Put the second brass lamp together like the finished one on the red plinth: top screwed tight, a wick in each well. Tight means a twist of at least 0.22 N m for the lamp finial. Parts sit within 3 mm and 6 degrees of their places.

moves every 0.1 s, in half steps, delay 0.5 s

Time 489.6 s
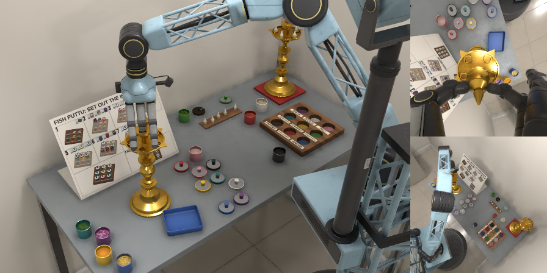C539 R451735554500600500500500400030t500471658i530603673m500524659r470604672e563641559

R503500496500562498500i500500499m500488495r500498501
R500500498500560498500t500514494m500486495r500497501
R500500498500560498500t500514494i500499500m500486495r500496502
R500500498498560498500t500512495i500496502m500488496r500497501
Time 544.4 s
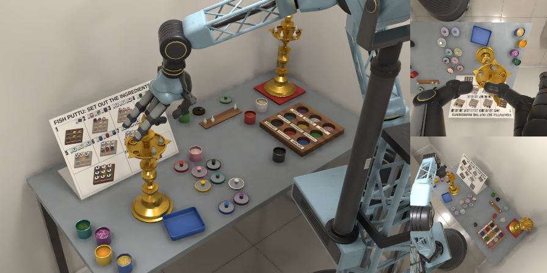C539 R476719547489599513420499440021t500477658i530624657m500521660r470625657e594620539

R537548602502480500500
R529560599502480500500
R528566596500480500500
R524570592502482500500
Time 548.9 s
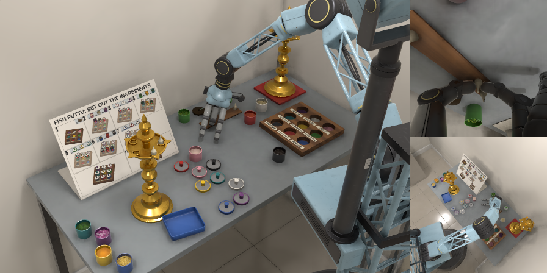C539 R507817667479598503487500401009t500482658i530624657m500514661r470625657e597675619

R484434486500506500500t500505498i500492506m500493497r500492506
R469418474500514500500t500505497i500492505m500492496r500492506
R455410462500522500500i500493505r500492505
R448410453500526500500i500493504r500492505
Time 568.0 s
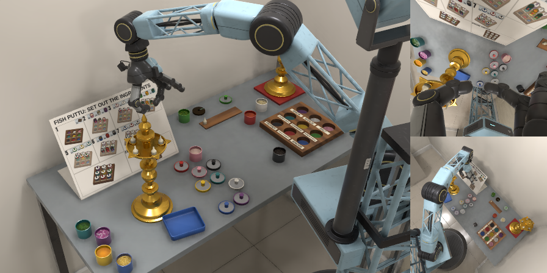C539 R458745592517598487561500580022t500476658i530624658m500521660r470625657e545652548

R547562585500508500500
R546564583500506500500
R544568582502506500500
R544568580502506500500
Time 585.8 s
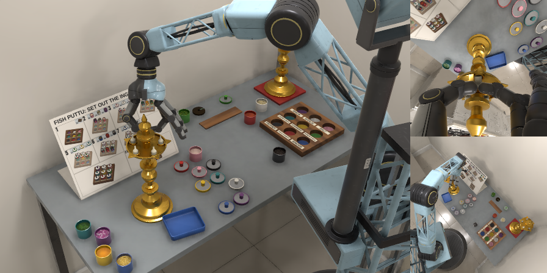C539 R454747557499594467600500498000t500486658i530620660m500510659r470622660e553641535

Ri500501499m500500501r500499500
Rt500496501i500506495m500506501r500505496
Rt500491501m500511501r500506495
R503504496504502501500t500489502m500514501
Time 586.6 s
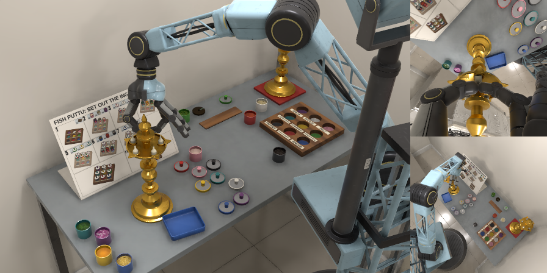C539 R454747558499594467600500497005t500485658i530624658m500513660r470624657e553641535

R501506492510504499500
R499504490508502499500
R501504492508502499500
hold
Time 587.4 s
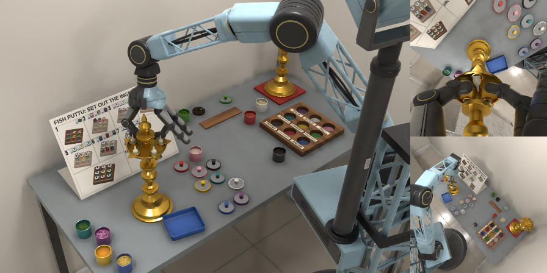C539 R455750555498598479600500491022t500477658i530625657m500521660r470623659e555639527

Rt500507500m500495500
Rm500495500
Rm500495500
Rt500503500m500495500
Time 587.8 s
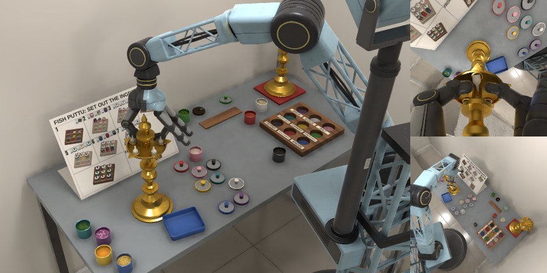C539 R455750555498598481600500491022t500477658i530625657m500521660r470623659e555639527

Rt500503500m500495500
Rt500504500m500495500
Rt500504500m500495500
Rt500500499m500499499
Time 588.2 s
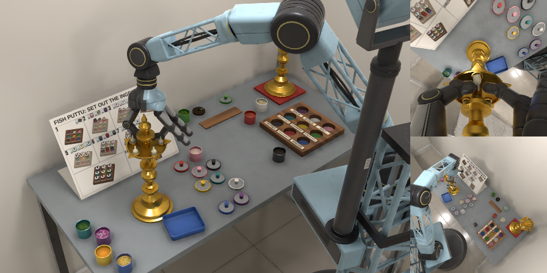C539 R455750554498598481600500491010t500483658i530625657m500516660r470623659e555639527

Rt500501498i500498502m500498498r500499500
Ri500495504r500497502
Rt500502499i500494505m500496499r500496503
Rt500502499i500495504m500497499r500499501
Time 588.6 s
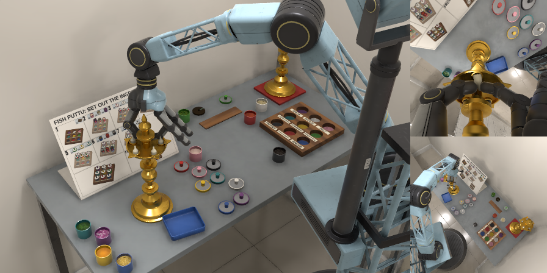C539 R455750554498598481600500491002t500486659i530625657m500511661r470623659e555639527

R502496502492500501500i500494505
R501494504480500501500i500494504r500502498
R501492508471500502500
R499492508469500502500
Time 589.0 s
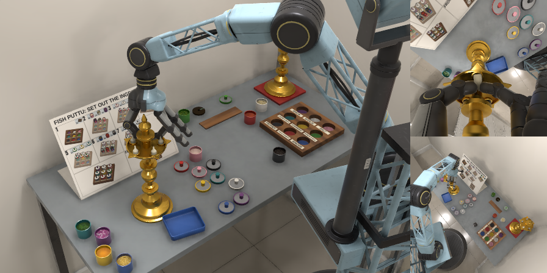C539 R455750554498598481600500491002t500486658i530620661m500510660r470615665e555639527

R499494506473500503500i500497502r500496502
R501496504479500503500t500503499i500496503m500497499r500494504
R502496502488500502500t500502499i500496503r500493505
Rm500498499
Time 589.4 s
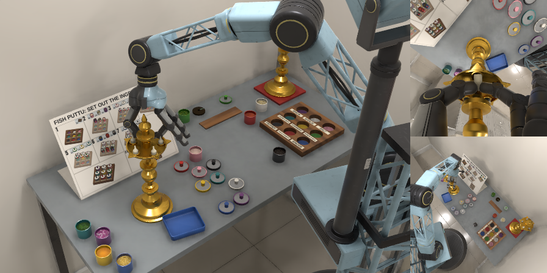C539 R455749555498595470600500491001t500486658i530613666m500510660r470616664e554640532

Rr500498501
Ri500501499
Rr500501499
R500498502492500501500
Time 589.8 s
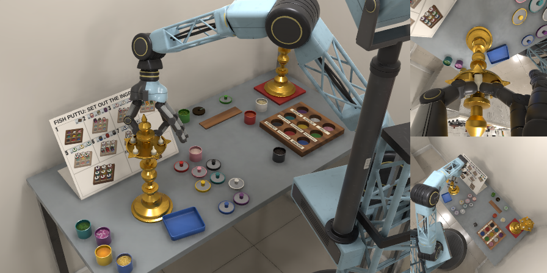C539 R455748555496590457600500491000t500486658i530610668m500510660r470611667e553641538

R500498502484500502500
R499498506478500501500
R499496506471500502500
R499494506467500504500
R499496508467500504500
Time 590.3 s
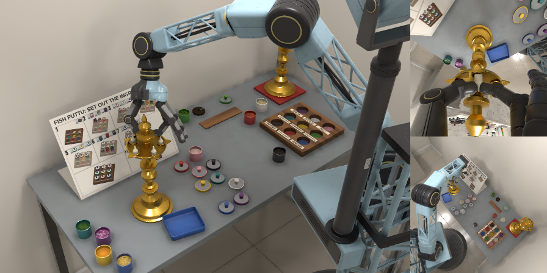C539 R455748555496589455600500491000t500486658i530610668m500510660r470609668e553642539

R499496506467500504500
R499496504467500502500
R499498504467500504500i500499501m500497498
R499498504467500504500t500502499i500498501r500499501
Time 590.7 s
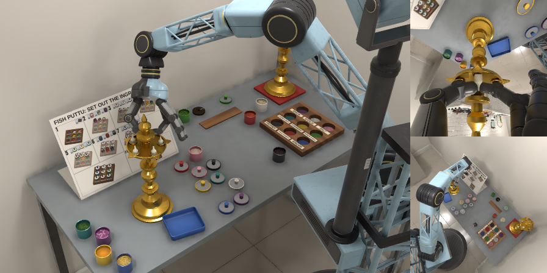C539 R455747556495581442600500491000t500486658i530610668m500510660r470609668e551646547

R500500502469500504500i500497502r500498502
R500500502471500502500i500497502m500497499r500497502
R500500500478500501500r500497502
R502500502484500500500r500499501
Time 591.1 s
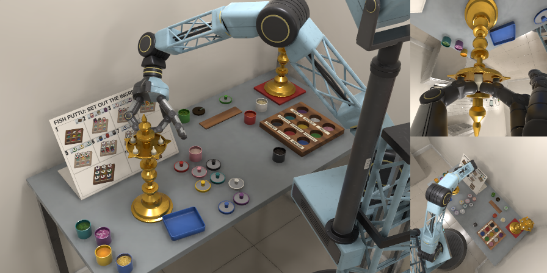C539 R455746556494566425600500491000t500486658i530610668m500510660r470609668e549652557

R502498500492500501500
R502500500i500502499m500498499r500502499
Ri500503498r500503498
Rr500503497
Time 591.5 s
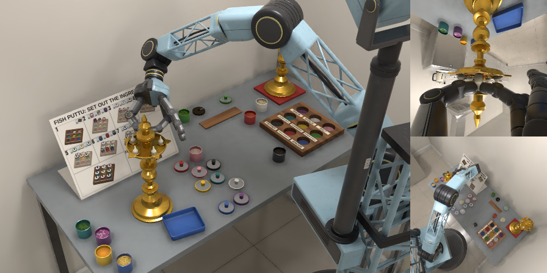C539 R454746556493550414600500492000t500486658i530607670m500510659r470607670e547658565

hold
R500500498
R501500496
R503500496
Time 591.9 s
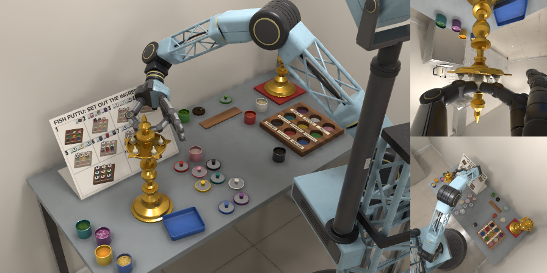C539 R455746556493545411600500492000t500486658i530608670m500510660r470608670e547659566

R503500496
hold
R500502500
R502504500
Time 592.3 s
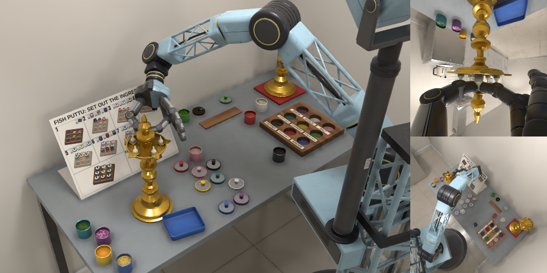C539 R454746556493545411600500492000t500486658i530609668m500510660r470610668e547659566

R502504500
R500504500
R500504500
hold
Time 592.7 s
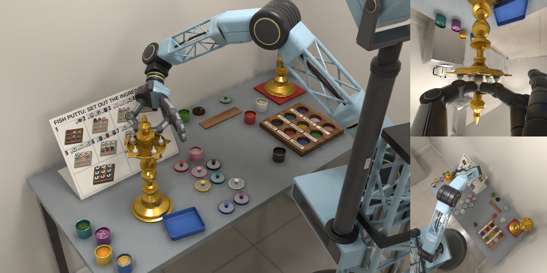C539 R455746555493545411600500492000t500486658i530609668m500510660r470610667e547659566

hold
hold
hold
hold
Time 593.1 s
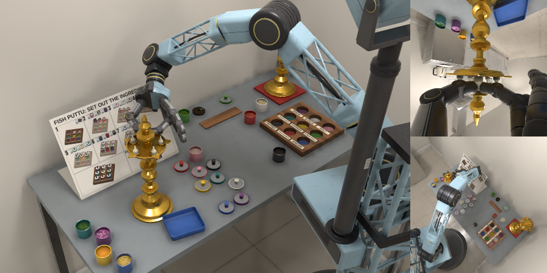C539 R455747556493545411600500492000t500486658i530609668m500510660r470610667e547659566

hold
hold
hold
hold
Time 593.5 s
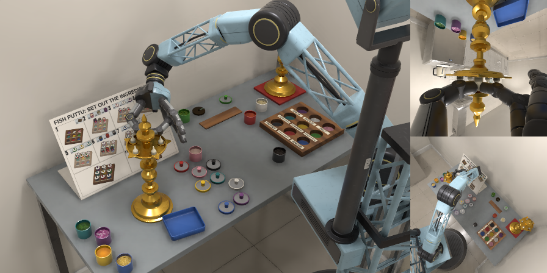C539 R455747555493545411600500492000t500486658i530609668m500510660r470610667e547659566

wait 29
R500502500
hold
R500502500
R502502500
hold
Rt500501500i500501500
Rm500499500
Rt500499500i500499500m500501500
hold
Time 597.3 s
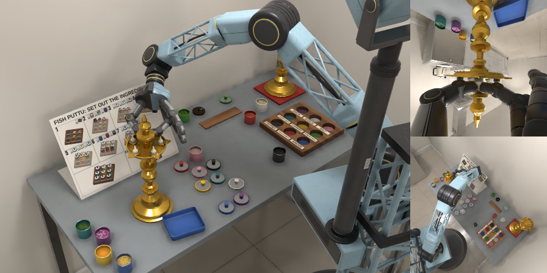C539 R455747555493545411600500492000t500486658i530609668m500510660r470610667e546659566

Rt500499500m500501500
Rt500498500m500501500
Rt500496500i500501500m500503500
Rt500492500i500506497m500507500r500505497
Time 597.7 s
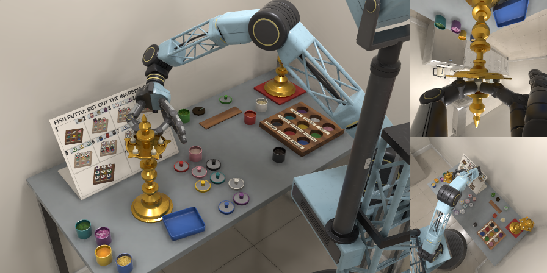C539 R455748556493546411600500492001t500486658i530610669m500510660r470610667e546659566

Ri500510494m500508500r500509494
Ri500511492r500510493
Ri500508493r500509493
Ri500506495m500502500
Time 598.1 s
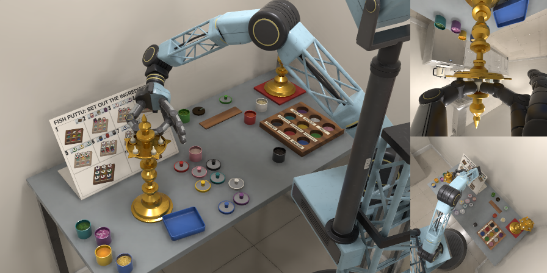C539 R455748556493546411600500492005t500484658i530609668m500512660r470610667e546659566

Ri500504496r500504497
hold
hold
Ri500504496
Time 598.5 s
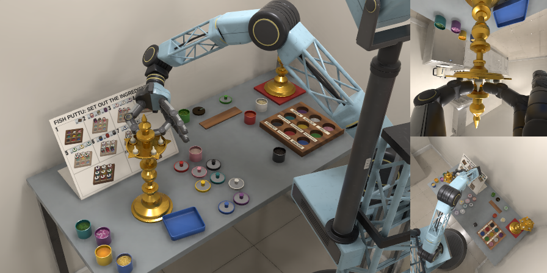C539 R455748556493545411600500492019t500478658i530620661m500519660r470619661e546659566

Ri500503497r500501499
hold
hold
R501494510i500503497r500502498
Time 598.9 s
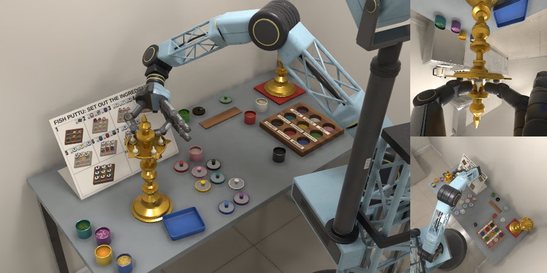C539 R455748556493545411600500492021t500477658i530621660m500521660r470624658e546659566

R501486522502500500500
R504476533506500501500i500503497
R503466535510500499500i500503497
R504454533518500498500i500503497
R502446531527500497500t500498500i500503497m500502500
R503436527533500498500t500495500i500503497m500505500e520456456
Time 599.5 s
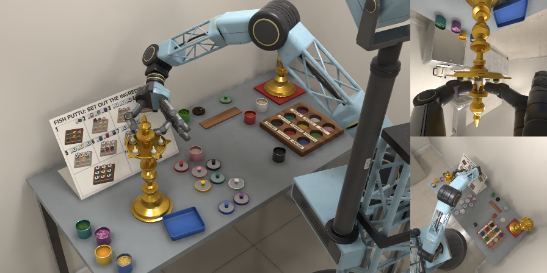C539 R455746559492546412600500491021t500477658i530619662m500521660r470623659e547660567

R503434525535500497500t500491500m500509500
R503434523537500497500t500489501m500511500
R503434523539500497500t500489502m500510502
R502436518537498497500t500493501i500506495
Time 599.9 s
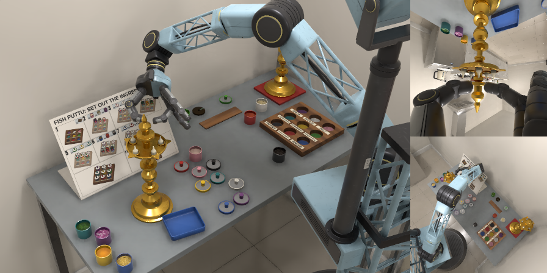C539 R455738565493556418600500491021t500477658i530617663m500521660r470623659e550655564

R500446516533498496500
R500460512525500497500
R501472508516500498500i500505496m500501500
R501484504510500499500i500505496
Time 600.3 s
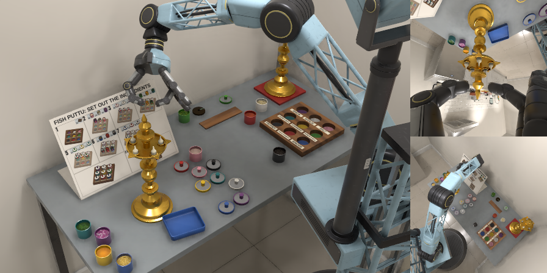C539 R456725570494575434600500491043t500467659i530615665m500532660r470623659e554646555

Ri500505496
Ri500504496
R502500500
hold
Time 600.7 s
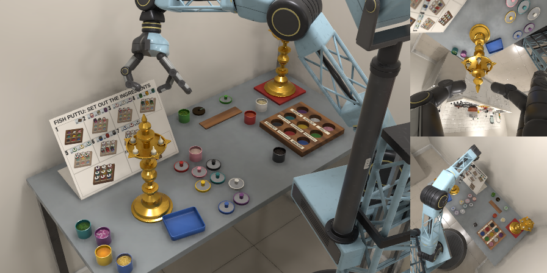C539 R456716574496586449600500491049t500463659i530620662m500535662r470623659e557642549

hold
hold
hold
hold
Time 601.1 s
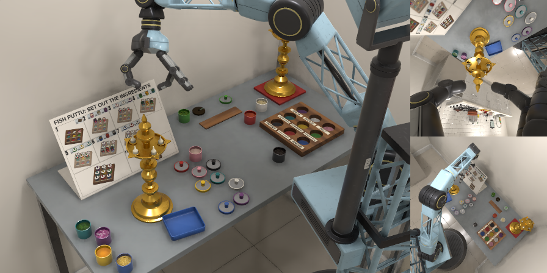C539 R456716574496587450600500491050t500463659i530624658m500535662r470623659e557642548

hold
hold
hold
hold
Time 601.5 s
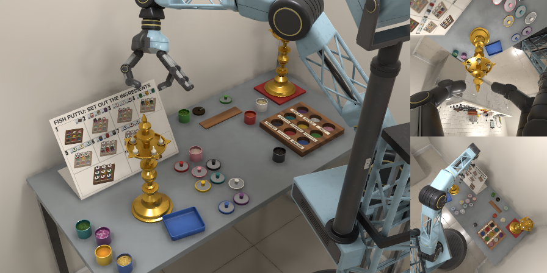C539 R456716574496587450600500491050t500463659i530624657m500535662r470623659e557642548

hold
hold
hold
hold
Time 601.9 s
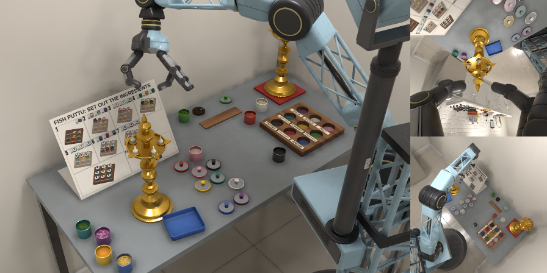C539 R456716574496587450600500491050t500463659i530624657m500535662r470623659e557642548

done
